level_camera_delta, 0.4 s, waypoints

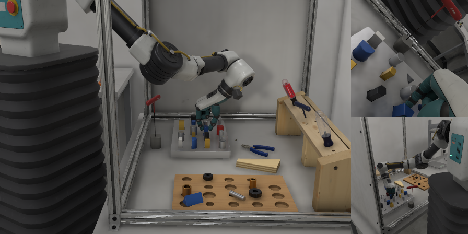R 103 483 1330, -2 98 18, -100 -3 5, 5, tips 15 33 124, 15 60 126, 7 45 62, -10 43 56, -22 42 51. Base. Camera 1315, 0 32 95, 100 1 0

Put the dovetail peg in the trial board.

R500501500500500500506t500496500i499504500m500500502r500499501l500499501
